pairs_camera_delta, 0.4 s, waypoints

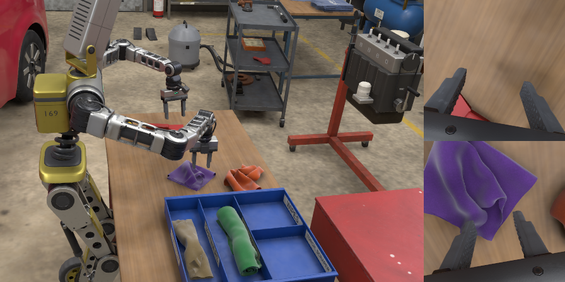R -43 96 1976, -8 87 49, 97 -3 23, 47. L -165 -116 2199, 2 94 35, -88 18 -44, 70. Base. Camera 1130, 7 -87 -49

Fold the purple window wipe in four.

R: position x=+5 y=+10 z=+25 rotation rx=+1.3 ry=-12.8 rz=-7.5 grip=-10 | L: position x=+0 y=+0 z=+0 | base forward=+0 left=+0 turn_left=+0.0
